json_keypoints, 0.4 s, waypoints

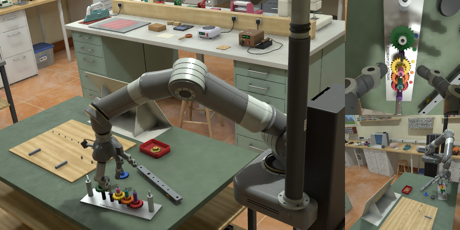R 590 306 108, 1 -2 -100, 25 -97 2, 51, tips 0 -39 176, 30 113 166, 0 36 178, -30 113 166. Base. Camera -591 1182 1042, 63 -65 -43, -74 -66 -8
{"arm": {"points": [588.5, 309.0, 227.9, 580.5, 340.8, 107.1, 598.6, 272.1, 108.7], "thumb": [0.0, -38.7, 175.9], "index": [30.3, 113.2, 166.3], "middle": [0.0, 35.7, 177.8], "ring": [-30.3, 112.9, 166.4]}, "base": [0.0, 0.0, 0.000]}

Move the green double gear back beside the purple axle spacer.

{"arm": {"points": [635.6, 319.3, 230.0, 623.4, 365.7, 110.0, 647.9, 272.9, 110.0], "thumb": [0.0, -50.9, 175.6], "index": [30.3, 124.4, 157.2], "middle": [0.0, 48.4, 177.7], "ring": [-30.3, 123.9, 157.4]}}
